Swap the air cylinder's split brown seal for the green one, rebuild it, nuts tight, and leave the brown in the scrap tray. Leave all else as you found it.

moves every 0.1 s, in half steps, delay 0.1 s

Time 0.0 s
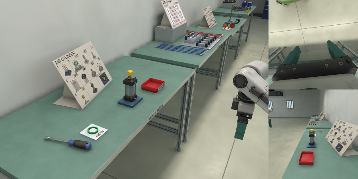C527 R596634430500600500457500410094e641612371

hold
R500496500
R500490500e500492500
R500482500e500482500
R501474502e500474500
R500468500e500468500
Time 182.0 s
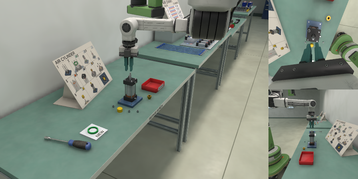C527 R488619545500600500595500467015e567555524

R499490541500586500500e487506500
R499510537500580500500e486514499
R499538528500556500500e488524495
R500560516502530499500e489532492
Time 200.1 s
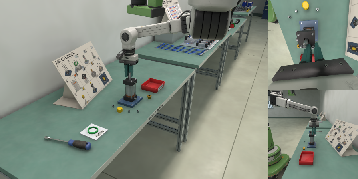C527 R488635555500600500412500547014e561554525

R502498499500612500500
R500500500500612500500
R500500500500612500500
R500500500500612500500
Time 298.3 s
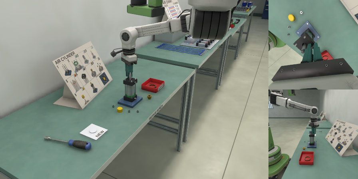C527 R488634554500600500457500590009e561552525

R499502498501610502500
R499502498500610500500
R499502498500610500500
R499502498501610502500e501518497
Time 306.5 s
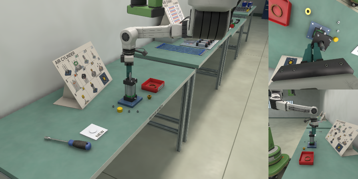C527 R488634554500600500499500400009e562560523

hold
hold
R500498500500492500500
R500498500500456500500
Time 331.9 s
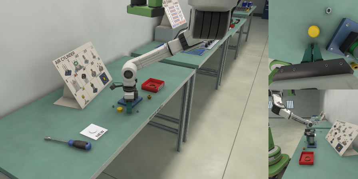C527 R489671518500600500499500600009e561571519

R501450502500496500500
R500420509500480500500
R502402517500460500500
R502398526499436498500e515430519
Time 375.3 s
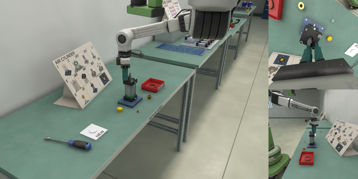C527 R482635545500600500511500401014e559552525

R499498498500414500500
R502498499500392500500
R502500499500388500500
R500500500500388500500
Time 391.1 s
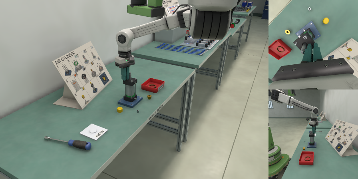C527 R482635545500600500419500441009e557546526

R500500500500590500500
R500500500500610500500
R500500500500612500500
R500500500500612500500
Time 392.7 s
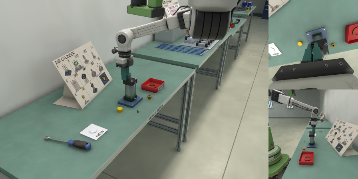C527 R482635545500600500566500575009e558548526

R500500500500612500500
R500500500500612500500e504508498
R500500500500612500500
R500500500500612500500
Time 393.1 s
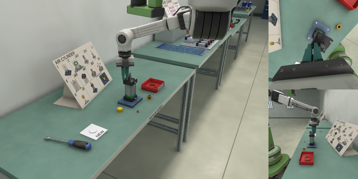C527 R482635545500600500600500504009e558549526

R500500500500612500500
R500500500500612500500
R500500500500612500500
R500500500500612500500
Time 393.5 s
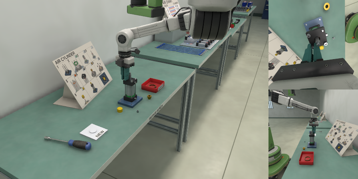C527 R482635545500600500572500431009e558550526

R500500500500604500510e505510497
R500500500500566500505
R500500500500526500500
hold
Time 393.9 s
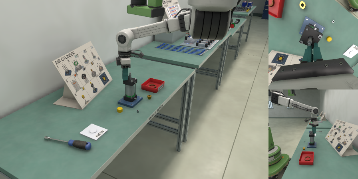C527 R482635545500600500513500401009e559551525

hold
hold
R501498497500492500500
R501498497500456500500
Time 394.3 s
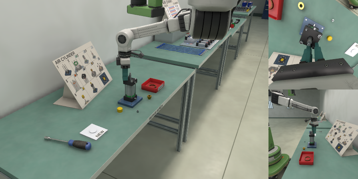C527 R482635545500600500511500401014e559551525

R500498500500414500500
R500500500500392500500
R500500500500388500500
R500500500500388500500
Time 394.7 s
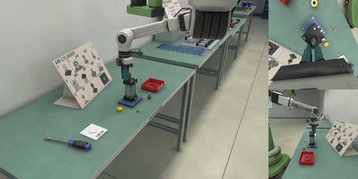C527 R483635545500600500558500418014e559550526

R500498500500388500500
R500498500500388500500
R500498500500388500500
R500500500500390500500
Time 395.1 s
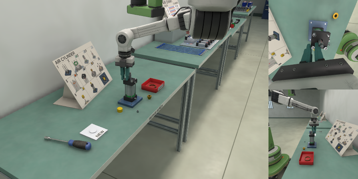C527 R482635545500600500600500495014e558549526

R500500500500390500500
R500500500500388500500
R500500500500388500500
R502500499500388500500
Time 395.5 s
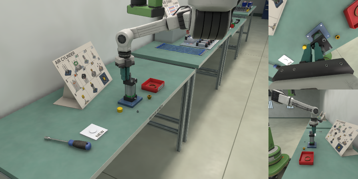C527 R482635545500600500580500561014e558548526

R502498499500388500500
R500498500500388500500
R500498500500388500500
R500500500500388500500
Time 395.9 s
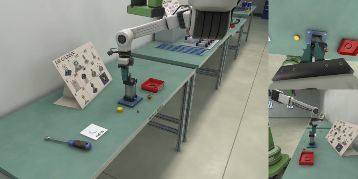C527 R483635545500600500511500599014e557547526

R500500500500388500500
R500500500500388500500
R500498500500388500500e502506499
R502498499500390500500
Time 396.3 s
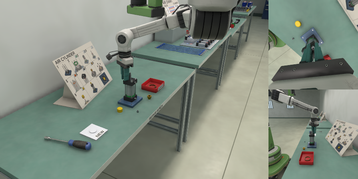C527 R482635545500600500436500577014e557546526

R502500499500390500500
R500500500500388500500
R499500498500388500486
R500498500500388500500
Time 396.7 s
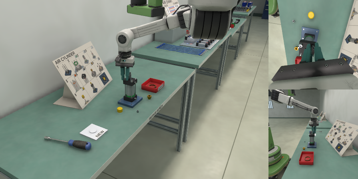C527 R483635545500600500400500507014e558547526

R500498500500396500500
R500500500500432500500
hold
hold
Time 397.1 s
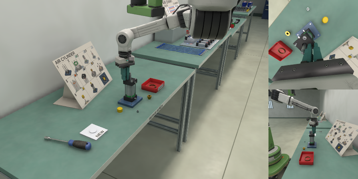C527 R482635545499600500418500443009e558546526

hold
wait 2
R500500500499544498500
R500500500500588500500
R500500500500610500500
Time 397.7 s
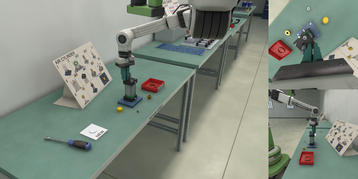C527 R482635545500600500413500451009e557546526

R500500500500612500500
R500500500500612500500
R500500500500612500500
R500500500501612502500e506506499
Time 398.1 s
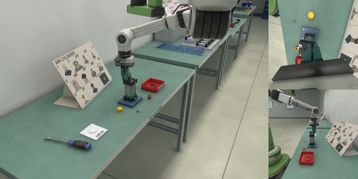C527 R482635545500600500404500528009e557546526

R500500500501612502500
R500500500500612500500
R500500500500612500500
R500500500500612500500
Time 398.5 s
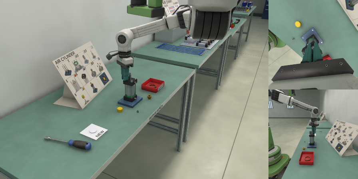C527 R482635545500600500453500589009e557547526

R500500500500612500500
R502500499500612500500
R502500499500612500500e502508499
R502500499500612500500
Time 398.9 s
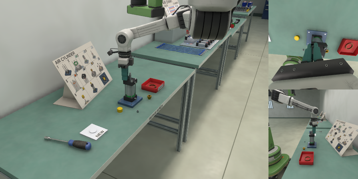C527 R482635545500600500532500595009e557547526

R500500500500612500500
R500500500500612500500
R500500500500612500500
R500500500500612500500
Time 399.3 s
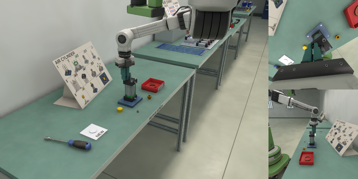C527 R482635545500600500590500543009e558549526

R500500500502612499500
R500500500500612500500e504510498
R500500500500612500500
R500500500500612500500
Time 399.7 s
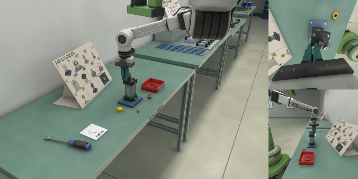C527 R482635545500600500593500464009e558549526

R500500500500604500500
R500500500500566500500
R500500500500526500500
R500500500500506500500
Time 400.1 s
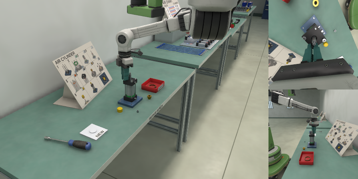C527 R482635545500600500550500414009e558551526

hold
hold
R500500500500500500510
R500500500500500500505
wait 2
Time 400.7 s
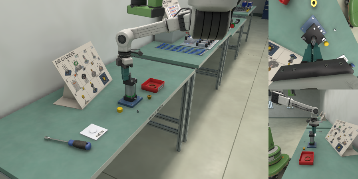C527 R482635545500600500548500412009e558551526

hold
hold
hold
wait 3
R501478497
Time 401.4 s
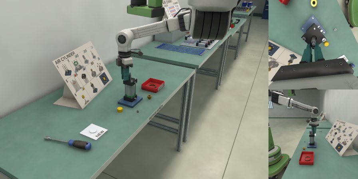C527 R482635545500600500548500412014e558551526

R501452497
R502422499500496500500
R503410496500488500505
R509432486500462500500
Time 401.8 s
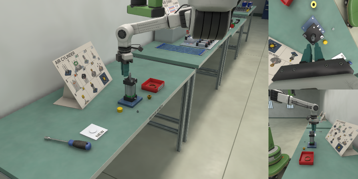C527 R483626545500600500549500413014e560545526

R516470475500436500500
R522510468500420500500
R523536467500414500500
R522552465499410498500
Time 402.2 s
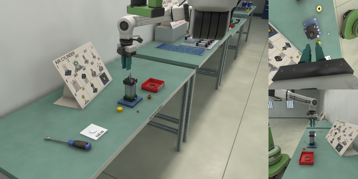C527 R485618541500600500579500439019e565540526

R521554466500410500500
R522554465500410500500
R522556465500408500500
R521556466500408500500
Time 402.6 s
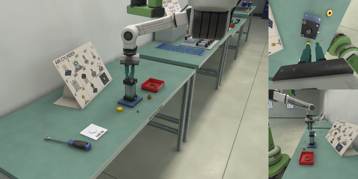C527 R490630534500600500600500499019e568545525

R522556465500410500500
R522554465500410500500
R522554465500410500500
R522554465500410500500e506522494
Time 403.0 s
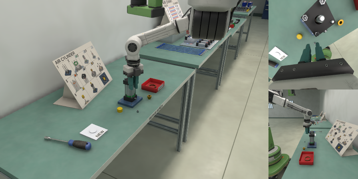C527 R495643526500600500575500567019e570550524

R522556465500412500500
R519560472500420500500
R515562476500434500500
R509552484500460500500
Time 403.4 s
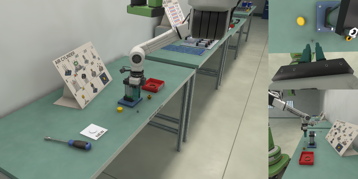C527 R499653520500600500529500596019e570553524

R505538493500482500500
R502520499
hold
hold
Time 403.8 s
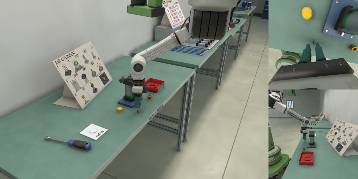C527 R500662518500600500511500599019e569557523

hold
hold
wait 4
R502518499
R503536501
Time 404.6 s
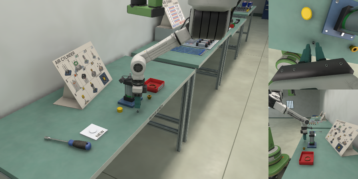C527 R500663518500600500511500599019e569558523

R502542499
R500536500
R500520500
hold
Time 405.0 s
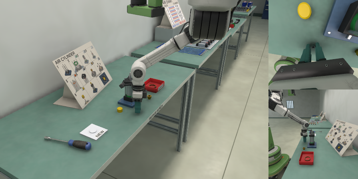C527 R501670518500600500511500599019e567562522

R500500500
R500500500500500500481
hold
hold
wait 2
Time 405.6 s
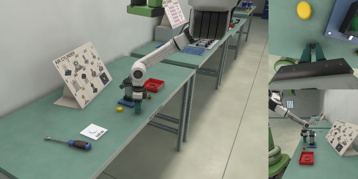C527 R501671518500600500511500599015e567563521

hold
hold
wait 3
R500478500
R500454500500496500500
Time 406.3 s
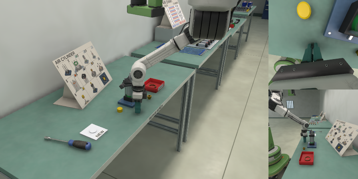C527 R501671518500600500511500599009e567563521

R499426507500484500500
R498410517500468500500
R498404530500446500500e511430512
R496412539500426500500e507432510
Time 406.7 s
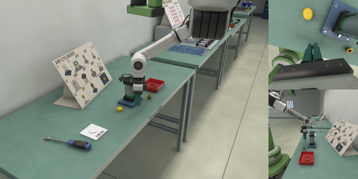C527 R500657520500600500499500600009e569553524

R494422544500416500500e506444506
R493428547500414500500
R496432548499412498500
R496432548499412498500
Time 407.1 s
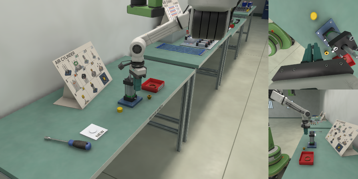C527 R499640529500600500446500584009e571540525

R495432546500412500500
R493432547500412500500
R495434546500412500500
R495440546500414500500
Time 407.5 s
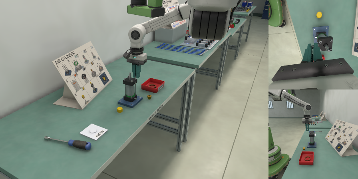C527 R498626538500600500406500535009e572532525

R496462543500420500500
R496492536502430499500
R497534524502452499500
R499564514500474500500
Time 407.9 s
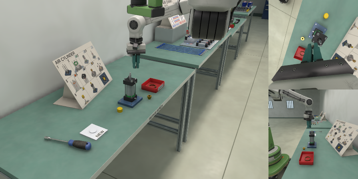C527 R497619548500600500403500475009e570531526

R498564505500490500500
R500542500
R502520499
hold
